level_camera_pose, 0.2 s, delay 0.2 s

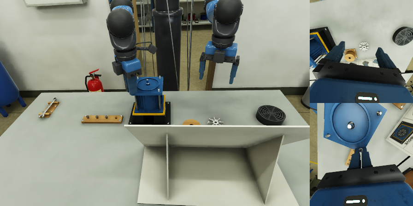R -104 361 532, -1 100 0, 53 1 -85, 10. L 202 355 574, 0 100 0, 92 0 -38, 94. Camera 525, -4 63 78, 100 6 0
R474590383499600500553501415010 L550589393500600500592500462094

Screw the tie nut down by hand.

R474590383500600500522500403009
